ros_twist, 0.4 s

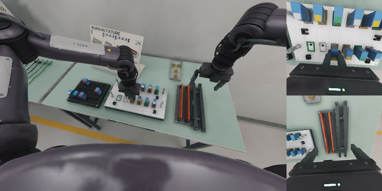R 463 -276 200, 0 0 -100, -17 -99 0, 110. L 444 95 78, 1 -1 -100, -17 -99 1, 19. Base. Camera 126 3 602, 54 4 -84, 7 -100 0

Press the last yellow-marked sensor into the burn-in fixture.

right_twist: {linear: {x: 0.000, y: 0.000, z: 0.000}, angular: {x: 0.00, y: 0.00, z: 0.00}}
right_gripper: {position: 0.110}
left_twist: {linear: {x: 0.001, y: -0.003, z: -0.007}, angular: {x: -0.02, y: -0.02, z: 0.00}}
left_gripper: {position: 0.000}
cmd_vel: {linear: {x: 0.000, y: 0.000}, angular: {z: 0.000}}
